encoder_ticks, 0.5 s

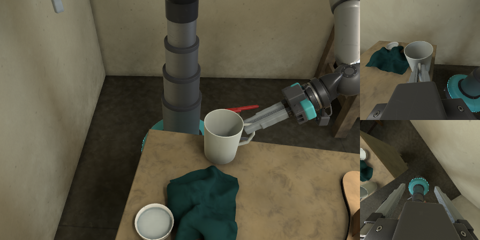R joints 103 16 -85 89 102 -98 74, 400 13 1177, 0 0 -100, 0 -100 0, 80. L joints 118 141 -135 93 133 -62 -102, 187 421 949, 71 -50 -49, -57 -82 0, 7. Torso joints 354. Camera 634 668 1473, -47 -51 -72, -73 68 0
3216,2235,1077,3059,3209,930,2888,80,3389,3658,517,3110,3558,1347,886,7,354

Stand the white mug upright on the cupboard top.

3216,2234,1076,3058,3209,930,2887,80,3398,3657,507,3099,3556,1347,880,0,354
